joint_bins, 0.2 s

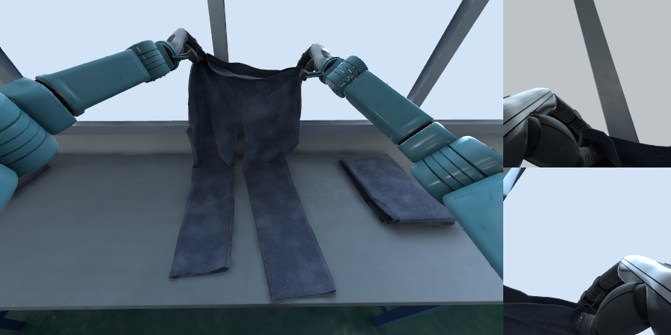R joints 92 23 -60 58 20 -28 66, 810 -164 446, 77 33 -55, 62 -18 76, 0, tips 15 43 122, 21 57 125, 4 55 124. L joints 110 24 -92 53 25 -19 97, 815 166 485, 76 -42 -50, -62 -25 -74, 0, tips 15 -42 122, 20 -55 125, 4 -54 124. Torso joints 296. Base. Head 0 40. Camera 158 0 560, 77 0 -64, 0 -100 0

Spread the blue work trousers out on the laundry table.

127 129 136 136 128 122 122 0 128 128 128 128 128 128 128 128 128 127 132 141 137 129 121 117 0 128 128 128 128 128 128 128 128 128 113 128 128 128 128 128
